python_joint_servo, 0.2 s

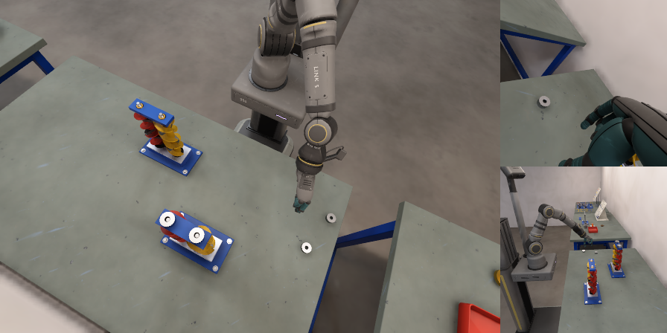R joints -31 22 7 110 -51 21 66, 463 274 904, 0 -1 -100, 97 26 0, 31, tips 13 9 105, 13 69 105, 5 36 62. Torso joints 524. Base. Camera 707 188 1502, -41 -12 -90, -44 89 8
arm.servo_j([-0.547, 0.390, 0.123, 1.914, -0.895, 0.358, 1.158])
arm.gripper.move(0.031)
arm.move_thumb(0.013, 0.009, 0.105)
arm.move_index(0.013, 0.069, 0.105)
arm.move_middle(0.005, 0.036, 0.062)
torso.move(0.524)
base.move(0.000, 0.000, 0.000)

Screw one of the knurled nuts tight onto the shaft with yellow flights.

arm.servo_j([-0.756, 0.561, 0.065, 1.794, -1.058, 0.406, 1.457])
arm.move_index(0.013, 0.070, 0.105)
arm.move_middle(0.005, 0.037, 0.062)
